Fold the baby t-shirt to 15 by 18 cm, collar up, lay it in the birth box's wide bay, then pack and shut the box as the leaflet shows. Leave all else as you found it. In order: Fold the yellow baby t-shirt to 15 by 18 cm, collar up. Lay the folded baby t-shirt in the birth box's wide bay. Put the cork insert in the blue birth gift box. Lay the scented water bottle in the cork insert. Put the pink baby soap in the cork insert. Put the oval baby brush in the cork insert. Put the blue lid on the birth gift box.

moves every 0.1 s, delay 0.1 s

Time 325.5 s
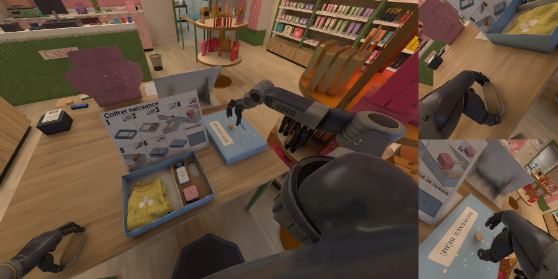C549 R530617388500600500458500591058t515510624i524583625m506583625r490541566l478539560e600565310 L383647259500600500504500400083t515501624i524402625m506404625r490460564l479461557e442634210 E474549

Lr500500497
Li499510501r500500497
L500495499r500499497l500500498
L501486500500499501500
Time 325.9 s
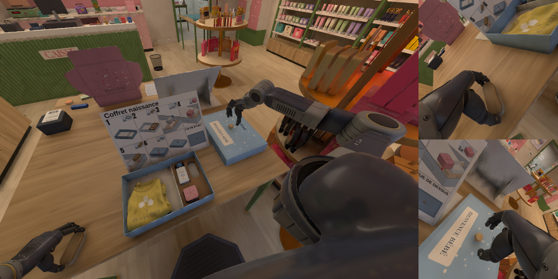C549 R530617388500600500458500591058t515510624i524583625m506583625r490541566l478539560e600565310 L383647259500600500504500400082t515501624i524402625m506405625r490460560l479461555e441634209 E474549

L503477501r500499497l500499498e487499499
L506470503e481498500
L512469509500499499500
L519472516500497499500i498510502r500499499l500499499
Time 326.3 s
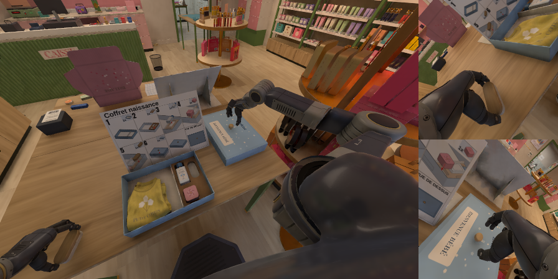C549 R530617388500600500458500591058t515510624i524583625m506583625r490541566l478539560e600565310 L385636260499600500505500400082t515501624i525402625m506405625r490459557l479460552e434633208 E474549

L527477522500496500500
L534483526500495500500e498499502
L536488528500495500500m501507500r499499499l500499499
L535490528500496500500
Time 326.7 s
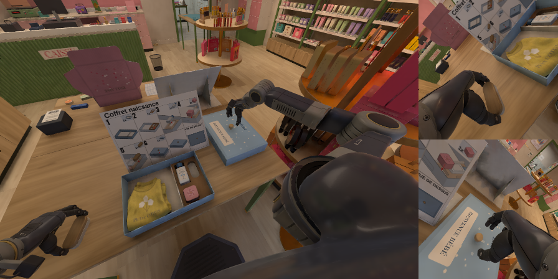C549 R530617388500600500458500591058t515510624i524583626m506583625r490541566l478539560e600565310 L398627271500600499512499401082t515501624i524402625m505405625r490459557l478459552e432633209 E474549

L534492527501496500500
L532495525501496500500
L531497524501496499500
L531497524501496499500
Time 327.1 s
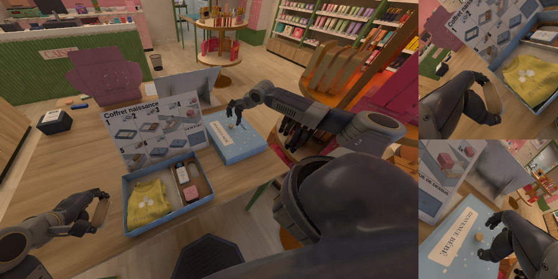C549 R530618388500600500458500591058t515510624i524583625m506583625r490541566l478539560e600565310 L413624283499600499518499402082t515501624i524402625m506405625r490458556l478458551e429633213 E474549

L532497524500496500500
L533499526500496500500
L533500527501496500500e475491525
L533499526501496500500e477489531
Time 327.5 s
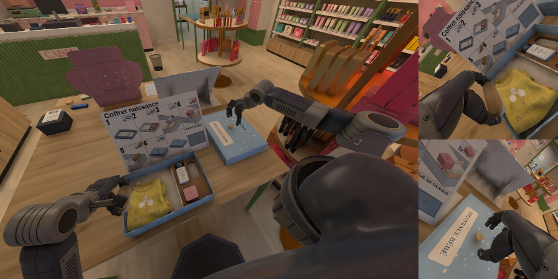C549 R530617388500600500458500591058t515510624i524583626m506583625r490541566l478539560e600565310 L427624294499600499524499403082t515501624i524402625m506405625r490458556l478458551e419630222 E474549

L534499525500496499500
L535500526500497499500
L535500525501497500500
L535499524501496500500
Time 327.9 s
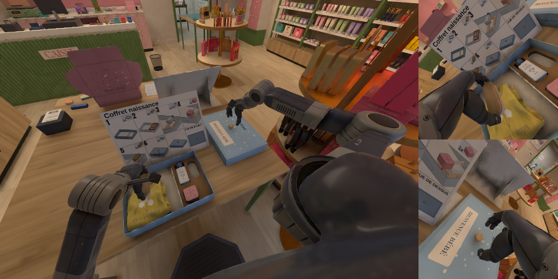C549 R530617388500600500458500591058t515510624i524583625m506583625r490541566l478539560e600565310 L442624306499600499529499404082t515501624i524402625m506405625r490458556l478458551e415625239 E474549

L534499524501496499500
L534500524501497499500
L534502526501497500500e512485536
L536503528500496500500e516483537
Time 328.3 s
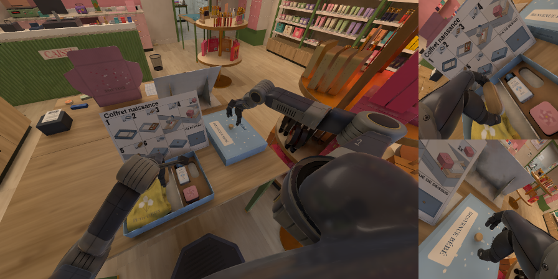C549 R530617387500600500458500591058t515510624i524583625m506583625r490541566l478539560e600565310 L458624318500600499535500406082t515501624i524402625m506405625r490458556l478458551e419619256 E474549

L537504528500496499500e521484533
L537506526501496499500e523487527
L531509521501497500500
L521510514
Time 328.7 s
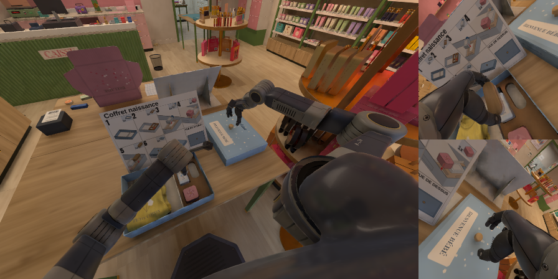C549 R530618387500600500458500591058t515510624i524583625m506583625r490541566l478539560e599565310 L474627330500600499540499408082t515501624i524402625m506405625r490458556l478458551e429613268 E474549

L512512508
L505514504
L501512501
L500506499
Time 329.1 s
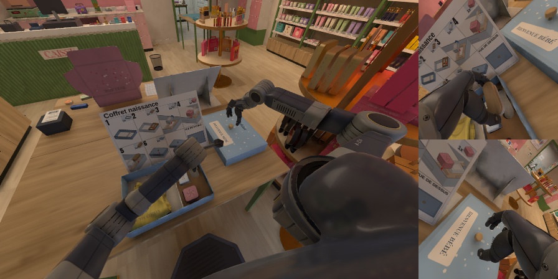C549 R530617387500600500458500591058t515510624i524583625m506583625r490541566l478539560e599564310 L479632334500600499541499409082t515501624i524402625m506405625r490458556l478458551e431614268 E474549

hold
R500499499500501500500
hold
hold
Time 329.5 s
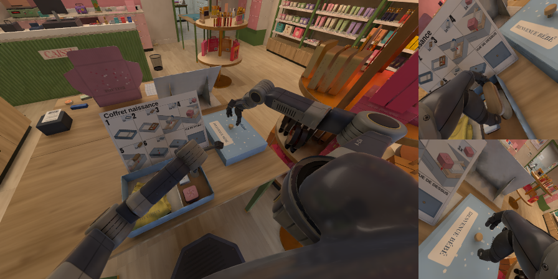C549 R530617387500600500459500591058t515510624i524583625m506583625r490541566l478539560e599564310 L479633334500600499541500409082t515501624i524402625m506405625r490458556l478458551e431614268 E474549

hold
Li497510501m502507500r500499500
hold
L499501498
L500504498
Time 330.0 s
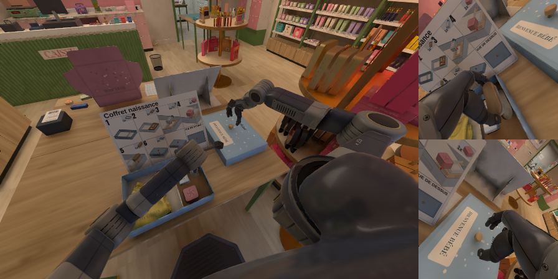C549 R530617387500600500459500591058t515510624i524583625m506583625r490541566l478539560e599564310 L479634334500600499541500409082t515501624i523402625m506405625r490457556l478458551e431614268 E474549

L500507497
L500508497
L499509497
L499508497501499500500
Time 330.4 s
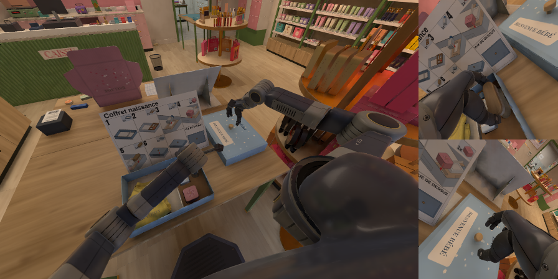C549 R530617387500600500459500591058t515510624i524583625m506583625r490541566l478539560e599564310 L479637333500600499541500409082t515501624i523402625m506405625r490457556l478458551e431616266 E474549

L499506498
L499505498
L499504498
hold
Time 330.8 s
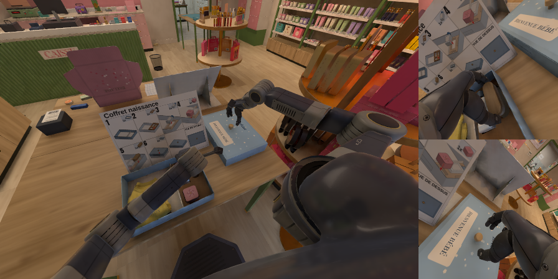C549 R530617387500600500459500591058t515510624i524583625m506583625r490541566l478539560e599564310 L479640333500600500541500409082t515501624i523402625m506405625r490457556l478458551e431617264 E474549

hold
L500499499
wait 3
L500500499
L500502499
L501503499500501499500
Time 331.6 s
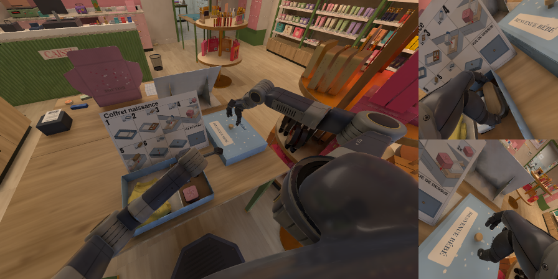C549 R530617387500600500459500591058t515510624i524583625m506583625r490541566l478539560e599564310 L479641333500600500541500409082t515501624i523402625m506405625r490457556l478458551e431617264 E474549

L501503499
L499504499
L499504499
L499504499
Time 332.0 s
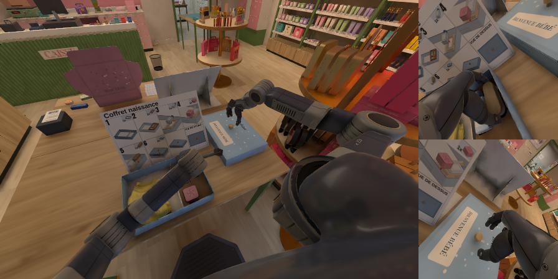C549 R530617387500600500459500591058t515510624i524583625m506583625r490541566l478539560e599564310 L479642333500600500541500409082t515501624i523402625m506405625r490457556l478458551e431618263 E474549

L500504499
L500504499
L500504499
L500504499
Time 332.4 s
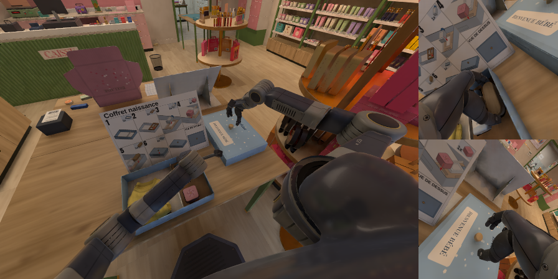C549 R530617387500600500459500591058t515510624i524583625m506583625r490541566l478539560e599564310 L479645333500600500541500409082t515501624i523402625m506405625r490457556l478458551e431619262 E474549

L500504499
L500504499
L500503498
L500499498
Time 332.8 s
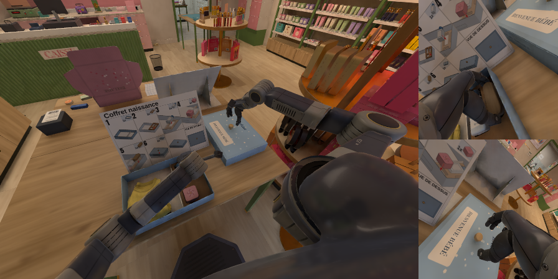C549 R530617388500600500459500591058t515510624i524583625m506583625r490541566l478539560e599564310 L479646333500600501541501409082t515502624i523403625m506405625r490457556l478458551e431619262 E474549

hold
hold
hold
hold
hold
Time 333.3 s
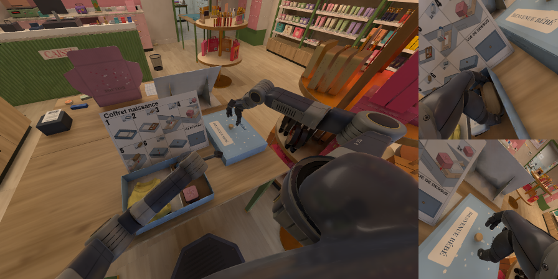C549 R530617387500600500459500591058t515510624i524583626m506583625r490541566l478539560e599564310 L479646333500600500541500409084t515502624i524402625m506405625r490457556l478458551e431619262 E474549

Lt500490501i499506501m501504500
Lt500498500i500501500m500501500
Lt500501500i500499500m500499500
Lt500502500i500497500m500497500
Lt500503500m500496500
Lt500502500i500498500
Li500501500
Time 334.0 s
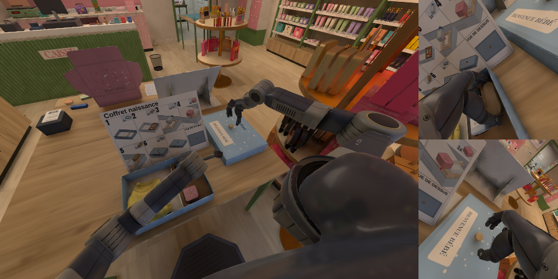C549 R530617387500600500459500591058t515510624i524583625m506583625r490541566l478539560e599564310 L479646333500600500541500409091t515506624i524399625m506401625r490457556l478458551e431619262 E474549

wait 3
L500498499
L500495499
L500490498r500502502l500501501
L500486498r500502506l501502505
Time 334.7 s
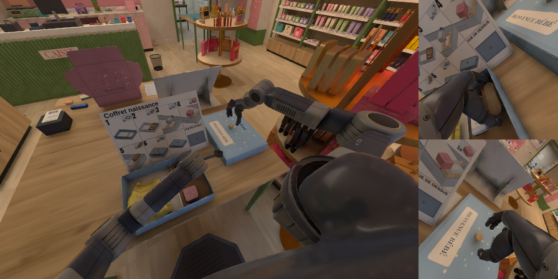C549 R530617387500600500459500591058t515510624i524583626m506583625r490541566l478539560e599564310 L479643333501600500541500409090t515506624i524400625m506401625r490458556l478458551e431618263 E474549

L500484498
L499483498l500501502
L498482497r500500502l501502503
L498483497r500500502
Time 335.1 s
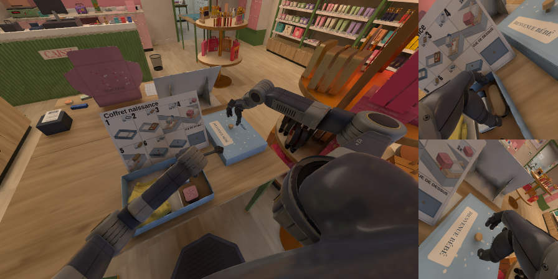C549 R530617387500600500459500591058t515510624i524583625m506583625r490541566l478539560e599564310 L479636333500600500541500409090t515506624i524400625m506401625r490459562l478461556e431616265 E474549

L498487497r500500502
L498491497r500500502l500500501
L498494497r500500502l500499501
Lr500500502
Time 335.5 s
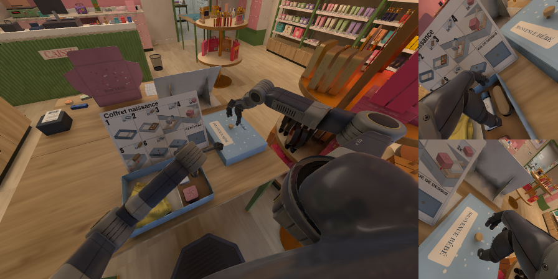C549 R530617387500600500459500591058t515510624i524583625m506583625r490541566l478539560e599564310 L479632332501600500541500409090t515506624i524400625m506401625r490460565l479462558e431615266 E474549

L499499499l500499501
hold
hold
L494495495500501501500
L486490490
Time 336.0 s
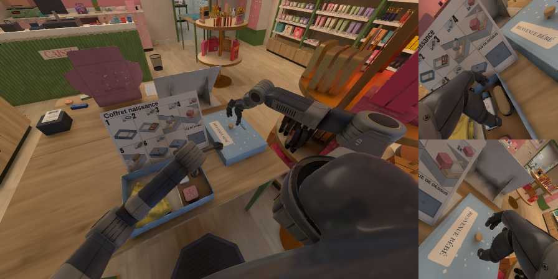C549 R530617387500600500459500591058t515510624i524583625m506583625r490541566l478539560e599564310 L478631331500600500540500408090t515506624i524400625m506401625r490460566l478461559e431615266 E474549

L479483483500503500500
L473477478500504500500e481501490
L469478477500504500500e479501488
L468483477500505500500e480504484
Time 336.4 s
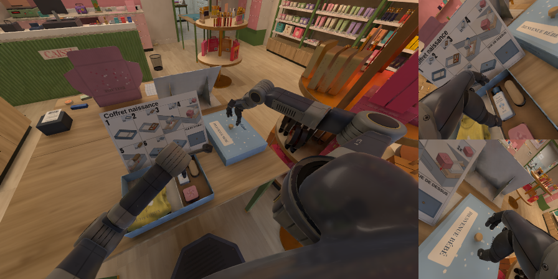C549 R530618387500600500459500591058t515510624i524583625m506583625r490541566l478539560e599564310 L466623323500600501536501407090t515506624i524400625m506401625r490460566l478461559e423617261 E474549

L467489477500505500500e481507480
L466493478500505501500e483509476
L467496476499505501500e486510471
L467497474499504500500e489511467
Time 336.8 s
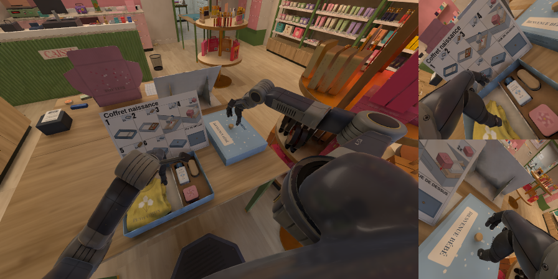C549 R530617387500600500459500591058t515510624i524583625m506583625r490541566l478539560e600564310 L452619314499600501528501404090t515506624i524400625m506401625r490460566l478461559e416621250 E474549

L466499473500505500500e492512464
L466499473500505500500e495512463
L466498473500505500500
L465498473500505500500
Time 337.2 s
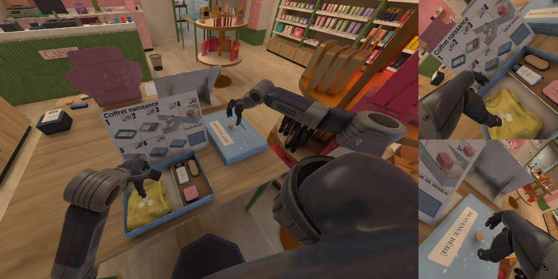C549 R531617388500600500459500591058t515510624i524583625m506583625r490541566l478539560e600564310 L437619302500600501521501402090t515506624i524400625m506401625r490460566l478461559e414626234 E474549

L465499473499505501500
L465499473499505501500
L465500473500506500500
L464501474500506500500
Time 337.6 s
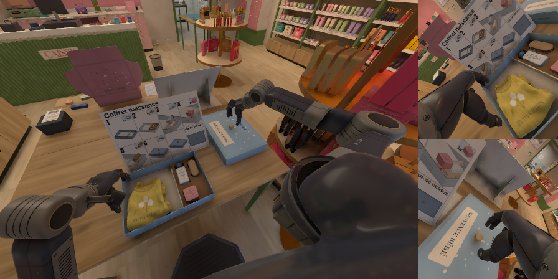C549 R530617388500600500459500591058t515510624i524583625m506583625r490541566l478539560e600564310 L422618291500600501513501401090t515506624i524400625m506401625r490460566l478461559e419630220 E474549

L464501476499506500500
L464501477499506500500
L464502477500506501500e498498486
L464505477500506501500e498498486
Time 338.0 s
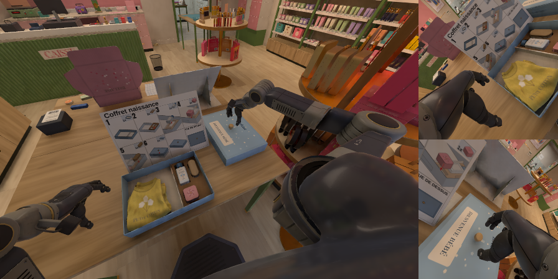C549 R530617388500600500459500591058t515510624i524583625m506583625r490541566l478539560e600565310 L406619281500600501503501400090t515506624i524400625m506401625r490460566l478461559e420630214 E474549

L465509477500506500500
L467512478500506500500
L470511480499505500500
L474509482499505500500
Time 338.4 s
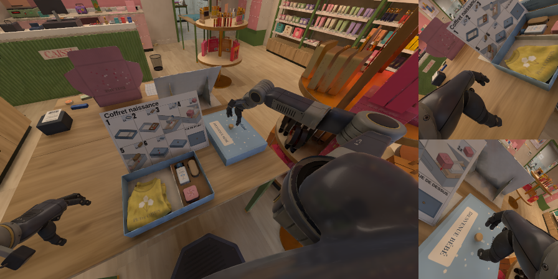C549 R530617388500600500459500591058t515510624i524583625m506583625r490541566l478539560e600565310 L392624272500600500494500400090t515506624i524400625m506401625r490460566l478461559e421630210 E474549

L479506486500504501500
L485504491500502501500
L493501495500501500500
hold
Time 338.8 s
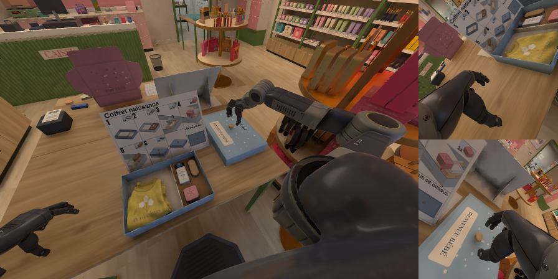C549 R531617388500600500459500591058t515510624i524583625m506583625r490541566l478539560e600565310 L385626268500600501490501400090t515506624i524400625m506401625r490460566l478461559e419629208 E474549

hold
hold
R499501501t500501500i499499500m500499500
R499504503t500507500i499497500m500497500r500500499l500500499
R498509506t500503500i500497500m500497500r500499500l501500500
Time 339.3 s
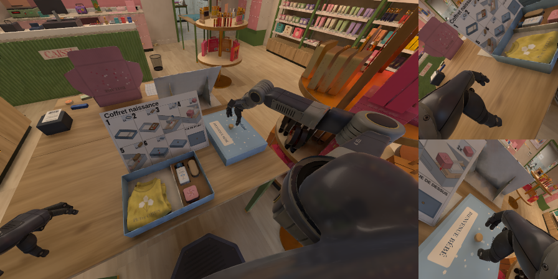C549 R530618389500600500459500591055t515512624i523582626m506582625r490541566l478539560e599565311 L385626268499600500490500400090t515506624i524400625m506401625r490460566l478461559e419629208 E474549

R497512507t500505500m500497500
R497513506t501512498i500493499m500493498r500500498l500500498
R498514504t500503500i500498500m500498500r499500500l499500500 L500500499
R500515502t500497500r500500501l500500501
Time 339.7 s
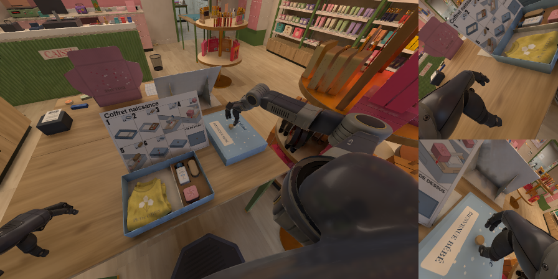C549 R529624392500600500459500591040t516522624i524576625m506576624r490540564l478539558e597569313 L385626268499600500490500400090t515506624i524400625m506401625r490460566l478461559e419629208 E474549

R501516500r500500502
R501514499m500501500l501500500e499505500
R501512499t500499500
R501509499
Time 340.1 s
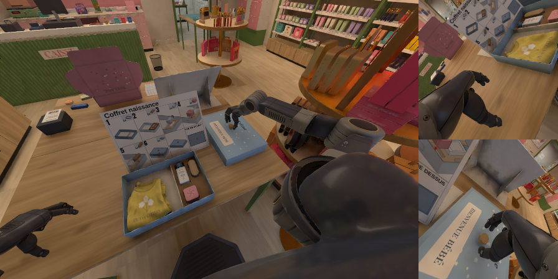C549 R530631392500600500459500591048t515515624i524578625m506578625r490540566l479539560e596572313 L385626268499600500490500400090t515506624i524400625m506401625r490460566l478461559e419629208 E474549

R500507499
hold
R500500499
hold
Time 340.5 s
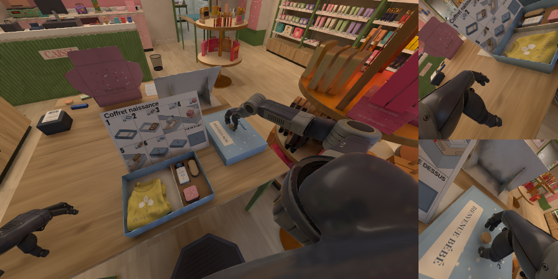C549 R530633392500600500459500591048t515515624i524578625m506578625r490540566l479539559e596573313 L385626268500600500490500400090t515506624i524400625m506401625r490460566l478461559e419629208 E474549

hold
Rt500505500i500495500m500495500
hold
Rt500505500i500495500m500495500
Rt500504500i500495500m500495500
Rt500504500i500495500m500495500
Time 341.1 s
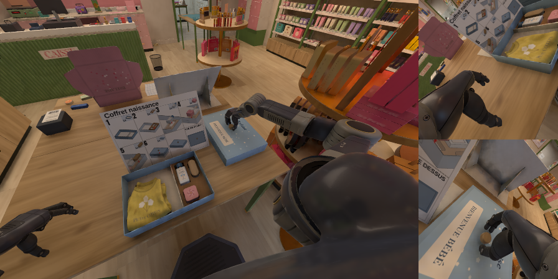C549 R530633392500600500459500591036t515521624i524572626m506572625r490540566l479539559e596573313 L385626268499600500490500400090t515506624i524400625m506401625r490460566l478461559e419629208 E474549

Ri500495500m500495500
Rt500504500i500494500m500495500
Rt500504500i500494500m500495500
Rt500504500i500494500m500495500
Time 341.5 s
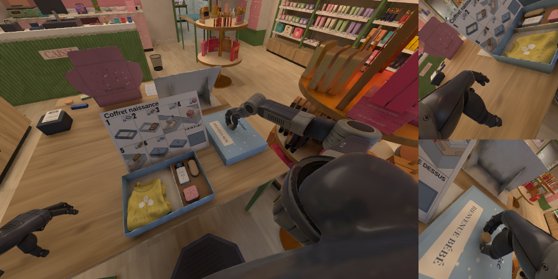C549 R530633392500600500459500591026t515525624i524565626m506565625r490540566l479539559e596573313 L385626268499600500490500400090t515506624i524400625m506401625r490460566l478461559e419629208 E474549

Rt500499500i500494500m500495500
Ri500499500m500495500
Rt500502500i500498500m500499500
Rt501514497i499494498m500497498r500500499l500500499
Rt502522494i498490496m500493496r500500497l500500497
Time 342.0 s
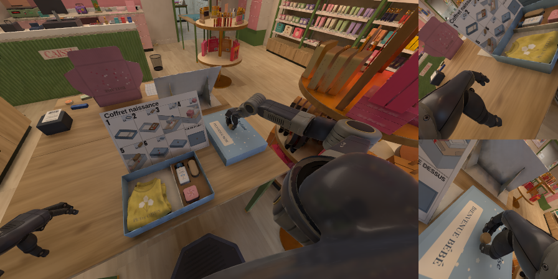C549 R530633392500600500459500591023t515524625i524562626m506562626r490540566l479539559e596573313 L385626268500600500490500400090t515506624i524400625m506401625r490460566l478461559e419629208 E474549

Rt502522494i498490496m499492496
Ri498489496m499491496r500500497
Rt501521494r500500497l501501498
Rl501501498
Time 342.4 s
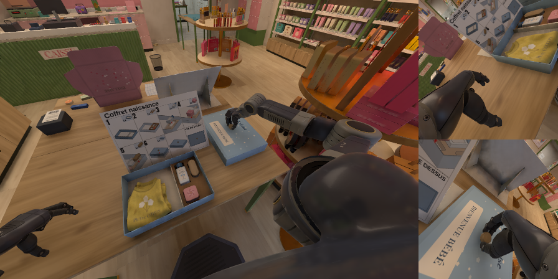C549 R530633392500600500459500591019t515527624i524561625m506561625r490540562l479539556e596573313 L385626268499600500490500400090t515506624i524400625m506401625r490460566l478461559e419629208 E474549

Rr500500497l501501498
Rt502522493i498488496r500500497l500500498
hold
R500498499r500501497l500500498
R500497499
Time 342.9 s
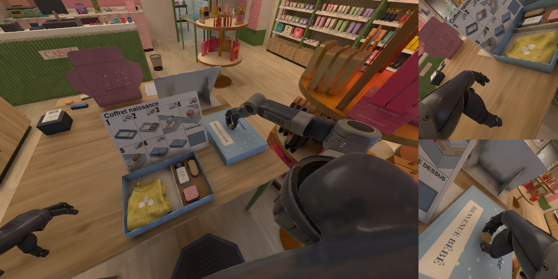C549 R530633392500600500459500591019t515527624i524561625m506561625r490540559l479540553e596573313 L385626268499600500490500400090t515506624i524400625m506401625r490460566l478461559e419629208 E474549

R500494499
R500491499t502524492i497487495m500489495r499501499l500501499
R501490499500499500500t503527491i497485495m500488495
R501490499t503528490r499501499
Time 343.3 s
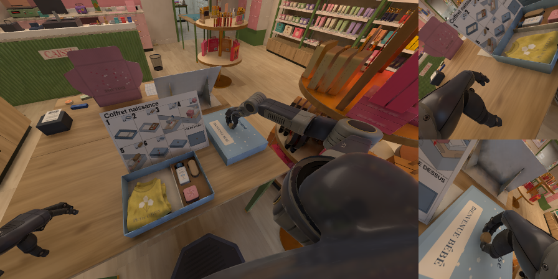C549 R530631392500600500459500591019t515527624i524561625m506561625r490541557l479541552e597572313 L385626268499600500490500400090t515506624i524400625m506401625r490460566l478461559e419629208 E474549

R500491499r500502499l500501499
R499492499i497485494m499487494
R500493498
R500494498
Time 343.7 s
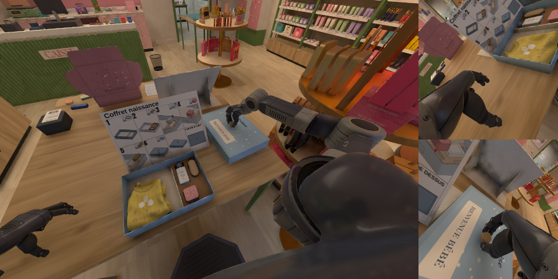C549 R530628392500600500458500591019t515527624i524561626m506561625r490543556l478542551e597571313 L385626268499600500490500400090t515506624i524400625m506401625r490460566l478461559e419629208 E474549

R500495498
hold
hold
hold
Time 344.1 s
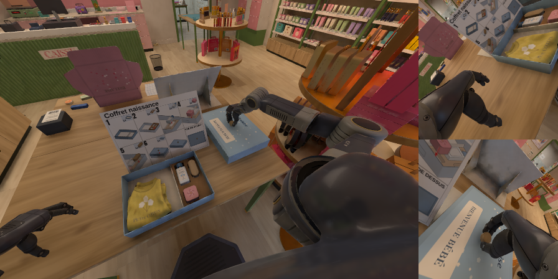C549 R530627392500600500458500591019t515527624i524561626m506561625r490543556l478542551e597570313 L385626268499600500490500400090t515506624i524400625m506401625r490460566l478461559e419629208 E474549

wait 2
R503493496
R507487493
R512481486e511487489
R516477479500501499500
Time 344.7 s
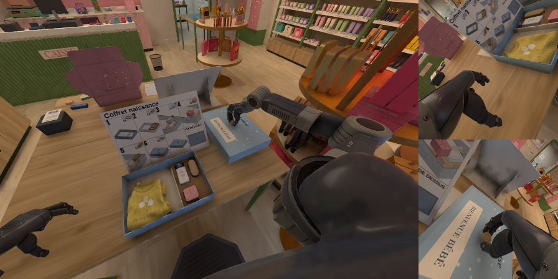C549 R532623390500600500458500591019t515527624i524561626m506561625r490543556l478542551e600567309 L385626268500600500490500400090t515506624i524400625m506401625r490460566l478461559e419629208 E474549

R516480474
R514486471500500500500
R514490467e517494472
R515490465e516494469 Le500498498
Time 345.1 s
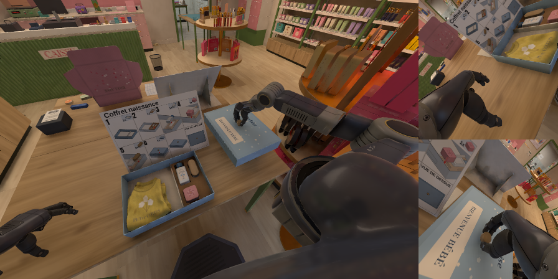C549 R539616379501600501459500591019t515527624i524561626m506561625r490543556l478542551e607563298 L385625268499600500490500400090t515506624i524400625m506401625r490460566l478461559e418629208 E474549

R515491464e515496467
R514492466e513496467
R513495470e510497471 Le500500501
R511496475e507498475
